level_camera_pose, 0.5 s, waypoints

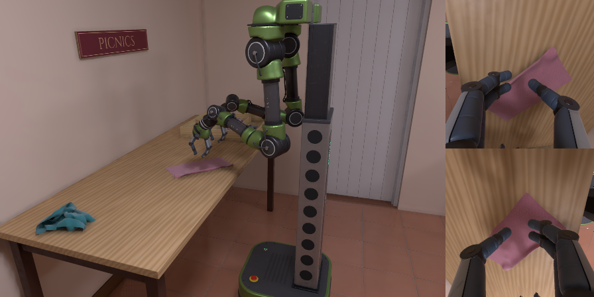R -56 594 1803, -13 99 5, 92 14 -37, 27, tips 0 -23 145, 12 21 147, -12 22 147. L -136 594 1584, -13 99 5, -94 -14 30, 27, tips 0 23 145, 12 -21 147, -12 -21 146. Base. Camera 726, -1 34 94, 100 3 0
R486648701487599505592514463027t500500500i500500500m500500500 L466649646487599505406486530027t500500500i500500500m500500500 B500500500

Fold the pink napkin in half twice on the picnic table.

R486649701487599505592514463027t500499500 Lt500501500 B516348677
